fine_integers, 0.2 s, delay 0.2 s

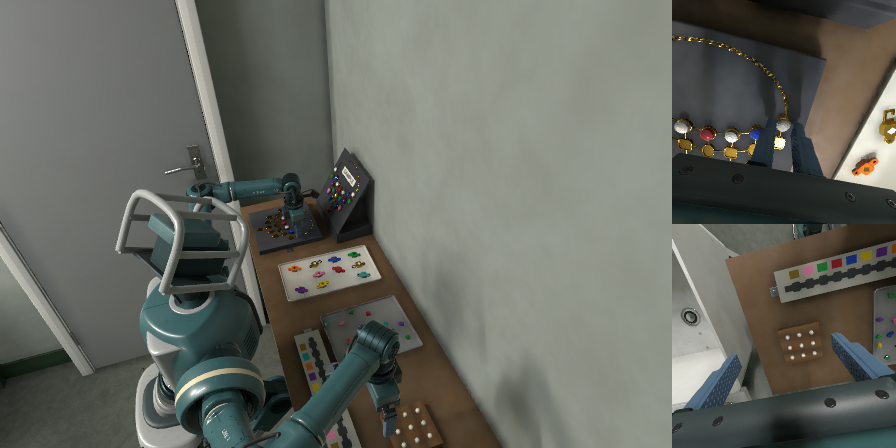R 353 -326 237, 0 0 -100, 0 100 0, 110. L 378 502 46, 1 0 -100, 0 -100 0, 19. Base. Camera 157 -792 1124, 21 75 -63, 95 -31 -5
35324,-32552,23685,0,-31416,-3,11000,37760,50197,4616,31368,-19,230,1893,0,0,0

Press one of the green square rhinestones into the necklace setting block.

35316,-32564,23678,-2,-31416,-7,11000,38527,45725,6348,31321,-940,132,2128,-9,19,1
